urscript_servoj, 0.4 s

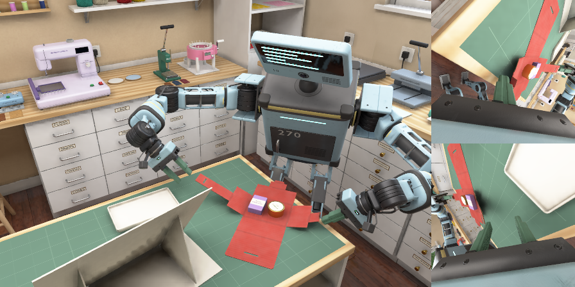R joints 129 68 -96 84 -43 84 5, 515 -355 71, -8 70 -71, 11 -71 -70, 50. L joints 97 49 -60 101 108 -70 -137, 527 142 31, -1 -72 -70, -2 -70 72, 0. Torso joints 330. Base. Camera 1406 101 798, -80 -30 -51, -35 94 -1
servoj([2.2509, 1.1936, -1.6810, 1.4588, -0.7580, 1.4688, 0.0849]) # right
rq_move(140) # right
servoj([1.6883, 0.8570, -1.0403, 1.7603, 1.8889, -1.2280, -2.3992]) # left
rq_move(255) # left
set_torso([0.330])
set_base([0.000, 0.000, 0.0000])

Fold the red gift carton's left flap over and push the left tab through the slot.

servoj([2.1758, 1.2434, -1.6862, 1.5081, -0.7050, 1.3221, 0.1351]) # right
set_base([0.000, 0.000, -0.0002])
